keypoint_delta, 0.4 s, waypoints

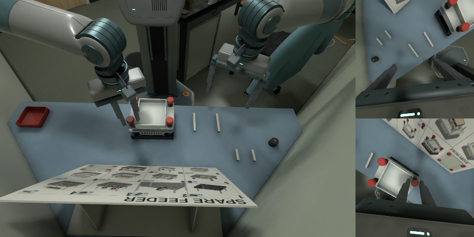R -139 465 312, 0 100 0, -90 0 -43, 33. L 180 450 398, 0 100 0, -88 0 47, 128. Base. Camera 578, 2 83 56, 100 -2 0

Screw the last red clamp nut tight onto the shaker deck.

R500500500468500489531500510 L499500500 B500500500
